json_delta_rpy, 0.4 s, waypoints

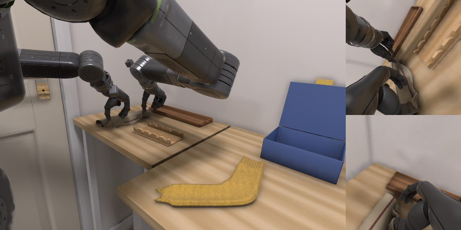R 576 -372 48, 31 22 -93, 58 -81 0, 40, tips 15 19 124, 24 74 125, 6 74 125, -10 41 65, -21 39 59. L 475 -234 46, 30 22 -93, -57 82 0, 38, tips 15 -20 124, 24 -74 126, 6 -73 126, -10 -40 65, -22 -39 59. Base. Camera -242 -285 273, 93 -22 -30, -22 -97 3

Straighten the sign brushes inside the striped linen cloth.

{"right": {"position": {"x": -0.5, "y": 17.4, "z": 24.2}, "rotation": {"roll": -6.7, "pitch": 7.7, "yaw": 23.9}, "grip": 0.71, "thumb": {"thumb_x": 0.0, "thumb_y": -14.4, "thumb_z": 0.0}, "index": {"index_x": 0.0, "index_y": 13.7, "index_z": 0.1}, "middle": {"middle_x": 0.0, "middle_y": 14.5, "middle_z": 0.0}, "ring": {"ring_x": 0.0, "ring_y": -0.2, "ring_z": 1.2}, "little": {"little_x": 0.2, "little_y": 0.0, "little_z": 0.0}}, "left": {"position": {"x": -20.5, "y": 43.6, "z": 47.1}, "rotation": {"roll": -9.4, "pitch": 11.7, "yaw": 14.2}, "thumb": {"thumb_x": -0.1, "thumb_y": -0.1, "thumb_z": 0.0}, "index": {"index_x": 0.0, "index_y": -0.1, "index_z": 0.0}, "middle": {"middle_x": 0.0, "middle_y": -0.1, "middle_z": 0.0}, "ring": {"ring_x": 0.0, "ring_y": 0.2, "ring_z": 0.0}, "little": {"little_x": 0.4, "little_y": -0.1, "little_z": -0.5}}}
